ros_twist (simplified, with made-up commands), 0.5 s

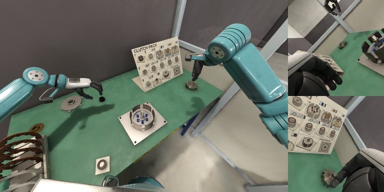R 557 -190 248, 4 -1 -100, 98 -17 4, 9, tips 15 30 125, 15 63 126, 6 44 74. L 479 299 151, 17 -25 -95, -48 82 -31, 39, tips 15 -20 124, 23 -74 125, 6 -74 125. Base. Camera 135 8 546, 67 7 -74, 10 -100 0

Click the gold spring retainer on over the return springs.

right_twist: {linear: {x: 0.000, y: 0.000, z: 0.000}, angular: {x: 0.00, y: 0.00, z: 0.00}}
right_gripper: {position: 0.009}
right_thumb: {thumb_x: 0.000, thumb_y: 0.000, thumb_z: 0.000}
right_index: {index_x: 0.000, index_y: 0.000, index_z: 0.000}
right_middle: {middle_x: 0.000, middle_y: 0.000, middle_z: 0.000}
left_twist: {linear: {x: -0.095, y: 0.204, z: -0.074}, angular: {x: 0.00, y: 0.10, z: 0.26}}
left_gripper: {position: 0.042}
left_thumb: {thumb_x: 0.001, thumb_y: 0.008, thumb_z: 0.001}
left_index: {index_x: 0.002, index_y: -0.004, index_z: 0.001}
left_middle: {middle_x: 0.000, middle_y: -0.004, middle_z: 0.000}
cmd_vel: {linear: {x: 0.000, y: 0.000}, angular: {z: 0.000}}
